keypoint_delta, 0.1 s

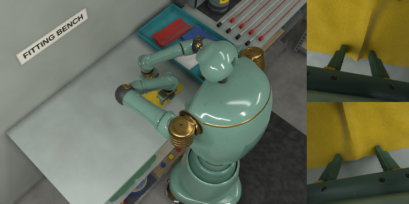R -6 1555 981, 11 99 -10, -70 0 -71, 74. L 76 1555 898, -6 100 6, 71 0 70, 50. Base. Camera 2330, 1 87 49, 100 -1 0

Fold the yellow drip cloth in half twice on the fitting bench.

R500502500504500503498500497 L500502500503499503496499497 B500500500
